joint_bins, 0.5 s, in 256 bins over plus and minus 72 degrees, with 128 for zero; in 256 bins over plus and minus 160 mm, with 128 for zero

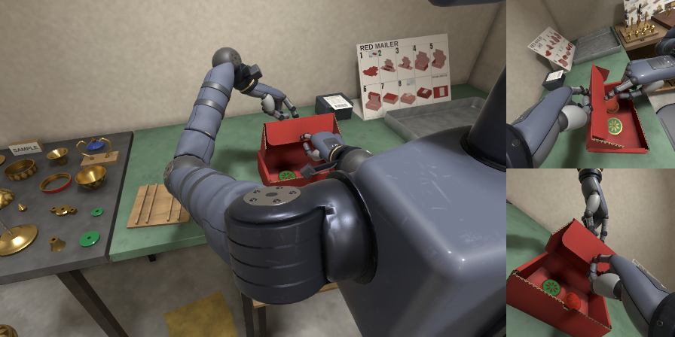R joints 28 11 -60 126 -30 -94 52, 483 0 961, 53 0 -85, 85 2 53, 0, tips 32 78 94, 29 109 122, 5 41 64, -10 38 59, -22 38 55. L joints 64 22 -37 76 84 -96 -22, 568 81 1029, -25 -9 -96, -33 94 0, 0, tips 26 -78 96, 28 -109 122, 5 -40 64, -10 -38 58, -22 -37 54. Torso joints 685. Base. Camera -123 282 1444, 77 -14 -62, -21 -98 -4

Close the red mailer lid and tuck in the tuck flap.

120 131 121 130 119 130 133 0 128 128 128 128 128 128 128 128 128 128 128 128 128 128 128 115 138 128 157 124 138 133 0 135 126 125 129 128 128 128 128 128 128 128 128 128 128 128 128 128 128 128
